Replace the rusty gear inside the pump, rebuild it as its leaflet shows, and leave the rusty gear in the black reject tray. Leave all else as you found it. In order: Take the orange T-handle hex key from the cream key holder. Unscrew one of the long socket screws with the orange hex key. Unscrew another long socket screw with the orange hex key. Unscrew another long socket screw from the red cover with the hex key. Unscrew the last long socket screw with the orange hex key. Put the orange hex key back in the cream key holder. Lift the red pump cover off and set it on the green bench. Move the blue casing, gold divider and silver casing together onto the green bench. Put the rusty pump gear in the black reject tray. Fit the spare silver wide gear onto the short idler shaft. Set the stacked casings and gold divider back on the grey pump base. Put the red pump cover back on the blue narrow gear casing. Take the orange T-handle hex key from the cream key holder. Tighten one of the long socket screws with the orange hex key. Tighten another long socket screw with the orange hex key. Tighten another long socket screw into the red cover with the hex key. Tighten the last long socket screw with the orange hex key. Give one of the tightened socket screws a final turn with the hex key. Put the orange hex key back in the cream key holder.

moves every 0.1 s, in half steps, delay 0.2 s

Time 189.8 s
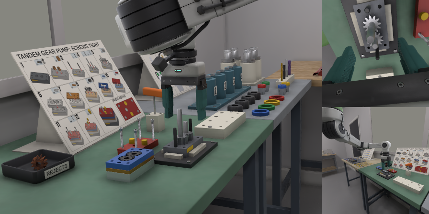C512 R512557493500600500411500546076e498497410

R428488434
R421498428
R421500428
R424500432e518484446
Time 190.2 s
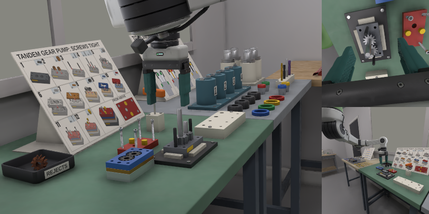C512 R501551483500600500411500546076e500494400

R430506437
R450524453
R471544473
R487548489
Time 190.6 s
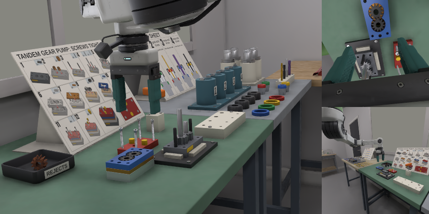C512 R484551469500600500411500546076e504492388

R498540496
R500522500
hold
hold
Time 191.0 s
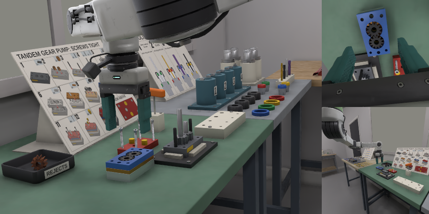C512 R480560465500600500411500546076e506496386

hold
R502520500
R502544500
R500566500e505528507
